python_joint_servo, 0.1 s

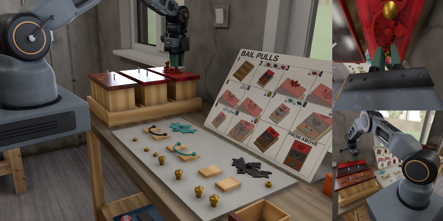R joints -11 54 59 0 66 95, 647 113 189, 0 0 -100, 99 11 0, 17. Torso joints 581. Base. Camera -81 -795 376, 56 76 -32, 80 -60 0
arm.servo_j([-0.191, 0.947, 1.036, 0.000, 1.160, 1.656])
arm.gripper.move(0.017)
torso.move(0.581)
base.move(0.000, 0.000, 0.000)

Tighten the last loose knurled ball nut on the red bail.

arm.servo_j([-0.191, 0.946, 1.035, 0.001, 1.161, 2.196])
arm.gripper.move(0.029)
